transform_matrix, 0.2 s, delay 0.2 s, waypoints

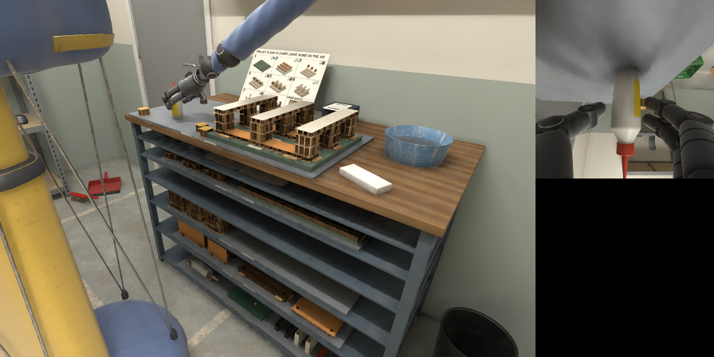R 630 -23 964, 28 76 -58, -94 35 2, 61, tips 0 -42 176, 15 41 178, -15 41 178. Base. Camera -487 -734 1267, 85 24 -46, 28 -96 1
matrix: -0.223 -0.935 0.275 0.630 -0.539 0.353 0.764 -0.023 -0.812 0.022 -0.583 0.964; gripper: 0.061; thumb: 0.000 -0.042 0.176; index: 0.015 0.041 0.178; middle: -0.015 0.041 0.178
base: 0.000 0.000 0.000

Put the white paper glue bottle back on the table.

matrix: -0.448 -0.665 0.598 0.628 -0.389 0.747 0.540 -0.020 -0.805 0.010 -0.593 0.966; gripper: 0.062; thumb: 0.000 -0.043 0.176; middle: -0.015 0.042 0.178
base: 0.000 0.000 0.001
